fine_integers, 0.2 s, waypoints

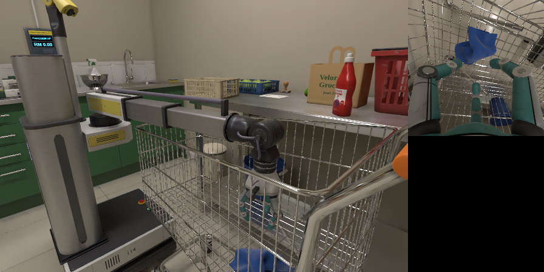R 167 -896 689, 0 0 -100, 26 96 0, 59, tips 0 -38 147, 33 19 147, -33 19 146. Camera -302 -1211 1112, 61 73 -31, 76 -65 -3
16729,-89569,68934,-4193,-31116,14,5914,0,-3757,14671,3250,1867,14661,-3251,1899,14628

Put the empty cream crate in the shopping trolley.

16726,-89587,70901,-4193,-31115,14,5881,0,-3832,14630,3222,1843,14655,-3235,1903,14634
